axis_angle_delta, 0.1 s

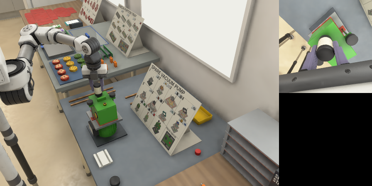R 575 23 263, 0 0 -100, 90 -44 0, 35. Base. Camera 312 -935 953, 36 71 -60, 88 -48 -3

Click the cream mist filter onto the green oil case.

position: 0.0 0.0 -0.2; gripper: 0.0
base: 0.0 0.0 0.0
